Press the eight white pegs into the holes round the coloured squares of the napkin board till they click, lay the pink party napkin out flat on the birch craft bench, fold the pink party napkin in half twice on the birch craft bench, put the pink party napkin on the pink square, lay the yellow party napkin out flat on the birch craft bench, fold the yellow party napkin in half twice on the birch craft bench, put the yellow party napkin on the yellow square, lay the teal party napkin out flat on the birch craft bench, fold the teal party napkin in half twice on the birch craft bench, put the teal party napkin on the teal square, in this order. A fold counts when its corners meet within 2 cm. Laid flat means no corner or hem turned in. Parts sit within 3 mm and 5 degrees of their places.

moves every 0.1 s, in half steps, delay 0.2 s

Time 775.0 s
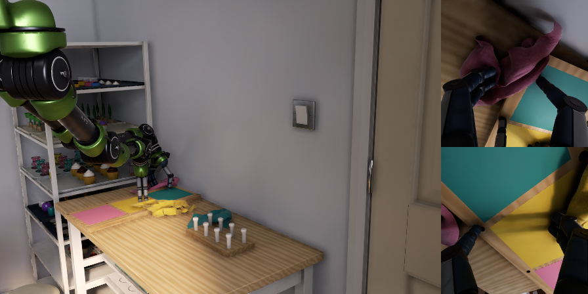C512 R417642683500600500520500402115t500434645i512568645m488565645e406569583 L431642720504600506585499448067t500545645i512462647m488460647e365574656

Lt500495500i500505500m500505500
Lt500495500i500505500m500505500
Lt500495500i500505500m500505500
Lt500495501i500505500m500506500
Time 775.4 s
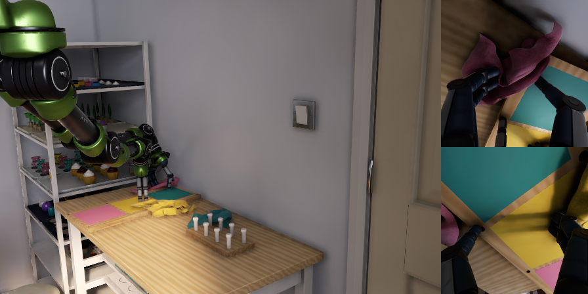C512 R417642683500600500520500402115t500434645i512568645m488565645e406569583 L431642720504600506585499448058t500542645i512467647m488466647e365574656

Lt500495501i500505500m500506500
Lt500495500i500505500m500506500
Lt500495500i500505500m500506500
Lt500495500i500505500m500506500
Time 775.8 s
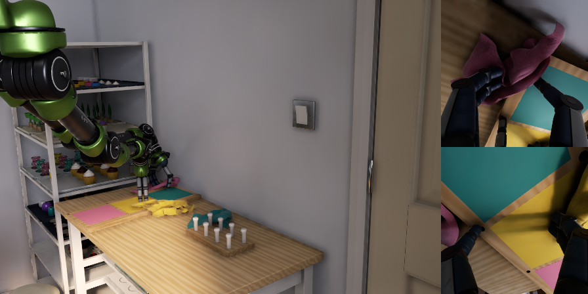C512 R417642683500600500520500402115t500434645i512568645m488565645e406569583 L431641720504600506585499448049t500539646i512473647m488472647e365574656

Lt500495500i500505500m500506500
Lt500495500i500505500m500506500
Lt500495500i500505500m500506500
Lt500495500i500505500m500506500
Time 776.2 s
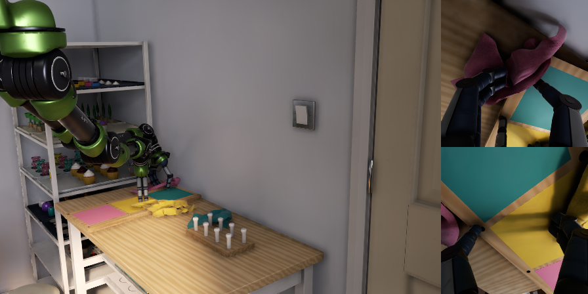C512 R417642683500600500519500402115t500434645i512568645m488565645e406569583 L431641720504600506585499448040t500536646i512479647m488478647e365574656

Lt500495500i500505500m500506500
Lt500495500i500505500m500506500
Lt500494500i500505500m500507499
Li500505500m500507499
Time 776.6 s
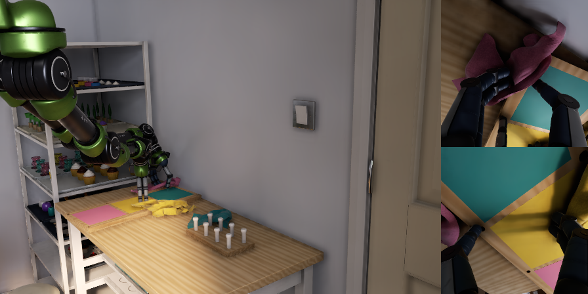C512 R417642683500600500519500402115t500434645i512568645m488565645e406569583 L431641720504600506585499448032t500533646i512484647m488484647e365574656

Lt500494500i500505500m500507499
Lt500494500i500505500m500506500
Lt500494500i500505500m500506500
Lt500494500i500505500m500506500
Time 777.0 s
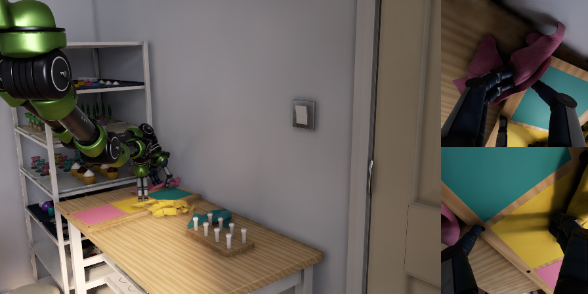C512 R417642683500600500519500402115t500434645i512568645m488565644e406569583 L431641720504600506585499448022t500529646i512490647m488490647e365574656

Lt500494500i500505500m500507500
Lt500494500i500505500m500507499
Lt500494500i500506500
Lt500494499
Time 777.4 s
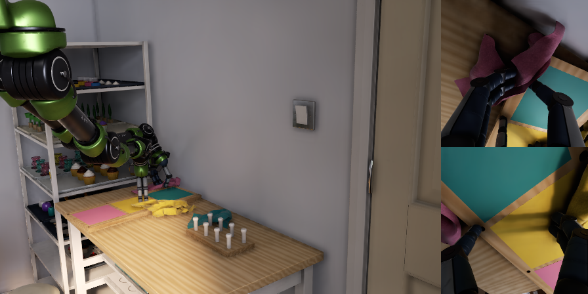C512 R417642683500600500519500402115t500434645i512568645m488565644e406569583 L431641720504600506585500448012t500524646i512495647m488494648e365574656

Lt500493499m500503498
Lt500493499
hold
Lt500494500m500503499
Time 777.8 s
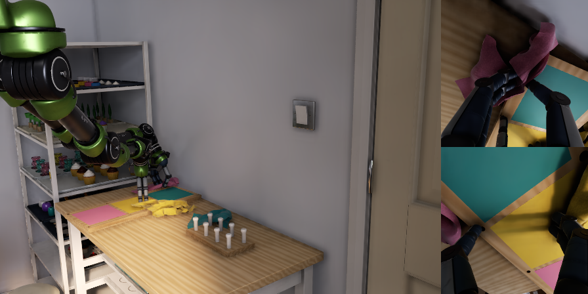C512 R417642683500600500519500402115t500435645i512568645m488565644e406569583 L431641720504600506585500448005t500520646i512499647m488495648e365574656

Lt500494500m500503499
hold
Lt500493499m500503499
Lt500492499
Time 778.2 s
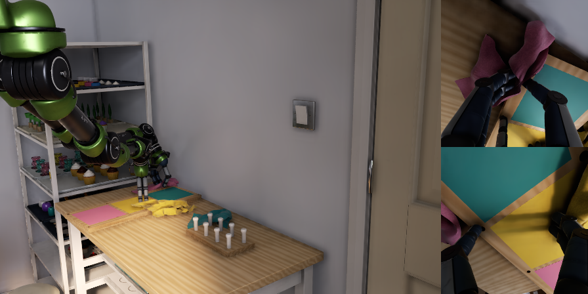C512 R417642683500600500519500402115t500435645i512568645m488565644e406569583 L431641720504600506585500448003t500516646i512498648m488495648e365574656

Lt500497499
Lt500485493i500512493m500514493
Lt500474485i500522487m500524487
Lt500466478i500528482m500531482
Lm500530482
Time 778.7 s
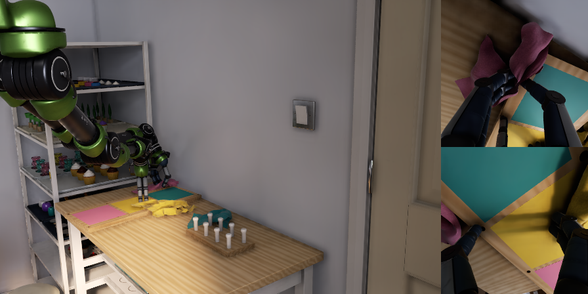C512 R417642683500600500519500402115t500435645i512568645m488566644e406569583 L431641720504600506585500448000t500513646i512498648m488494648e365574656

hold
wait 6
L501502496
L499498496
L499494494
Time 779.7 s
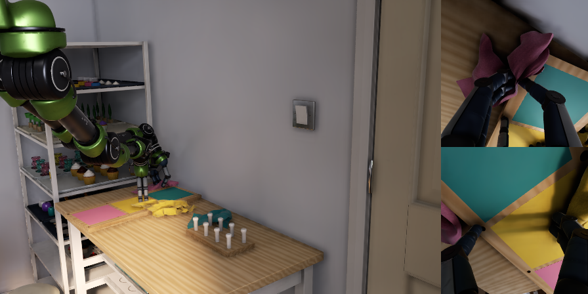C512 R417642683500600500519500402115t500435645i512569645m488566644e406570583 L430641721503600506585500448000t500512645i512498647m488495647e365574656

L497492493498500500500
L499494494
hold
Lm500528483
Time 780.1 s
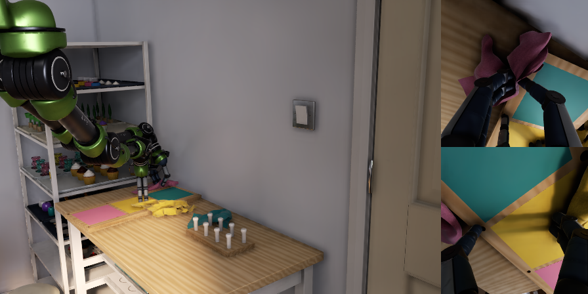C512 R417642683500600500519500402115t500435645i512569645m488566644e406570583 L430640720504600506585500448000t500512645i512498647m488496647e365575655

hold
hold
hold
hold
hold
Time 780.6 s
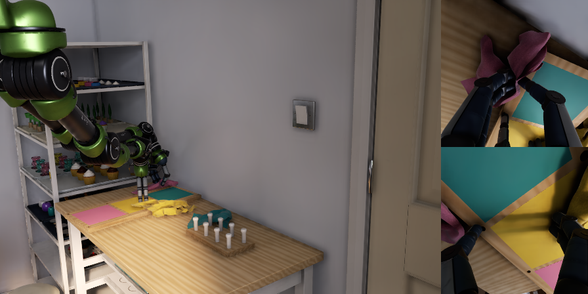C512 R417642683500600500519500402115t500435645i512569645m488566644e406570583 L430640720503600506585500448000t500512645i512498647m488497647e365575655

L499502496
L497500495
L495500495
L495500495
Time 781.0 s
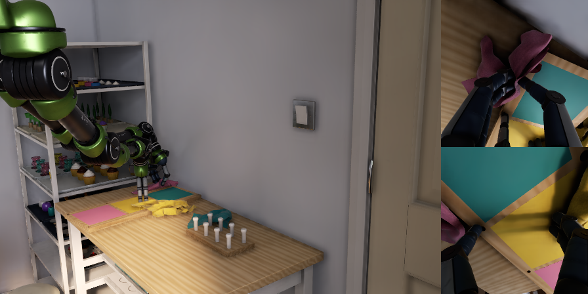C512 R417642683500600500520500402115t500435645i512569645m488566644e406570583 L430640720503600506585500448000t500512645i512498647m488497647e365575655

L495502495
L495502495
L495502495t500468480
hold
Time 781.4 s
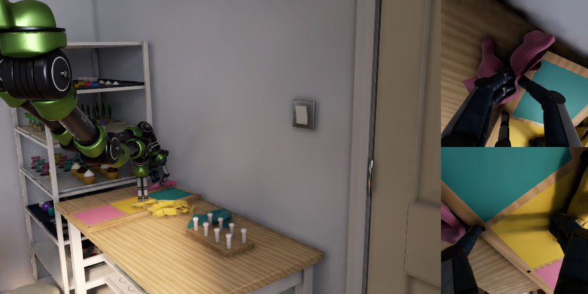C512 R417642683500600500520500402115t500435645i512569645m488566644e406570583 L429639720504600506585500448000t500512645i512498647m488497647e364576655

hold
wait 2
L495500495
hold
L493500495
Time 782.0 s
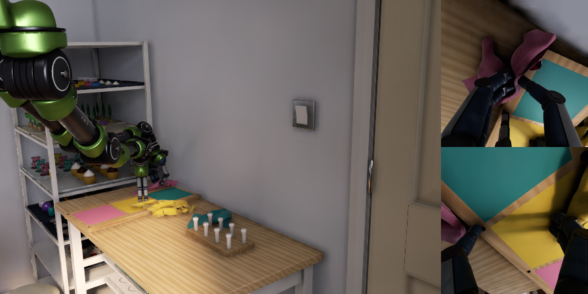C512 R417642683500600500520500402115t500435645i512569645m488566644e405570583 L429639719504600506585500448000t500512645i512498647m488497647e364577654

L493500495
L491500494
L491500494
hold
